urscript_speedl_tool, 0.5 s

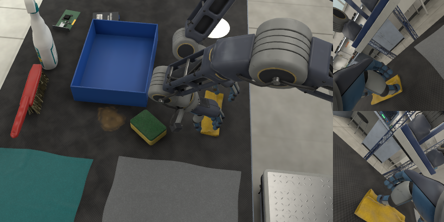R 190 910 746, 13 99 -4, 95 -13 -29, 30, tips 12 18 105, 17 60 106, 4 60 105, -11 61 102. L 126 887 604, 7 100 1, -99 7 -13, 30, tips 13 -18 104, 18 -60 105, 3 -61 105, -10 -61 102. Camera 953, 1 80 59, 100 -1 0

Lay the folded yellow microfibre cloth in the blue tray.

speedl(in_tool([-0.065, -0.008, -0.012, 0.26, 0.02, -0.24]), a=5) # right
rq_move(159) # right
set_thumb([0.000, 0.000, 0.000]) # right
set_index([0.000, 0.000, 0.000]) # right
set_middle([0.000, 0.000, 0.000]) # right
set_ring([0.000, 0.000, 0.000]) # right
speedl(in_tool([0.178, 0.042, -0.123, -0.10, -0.04, -0.81]), a=5) # left
rq_move(159) # left
set_thumb([0.000, 0.000, 0.000]) # left
set_index([0.000, 0.000, 0.000]) # left
set_middle([0.000, 0.000, 0.000]) # left
set_ring([0.000, 0.000, 0.000]) # left
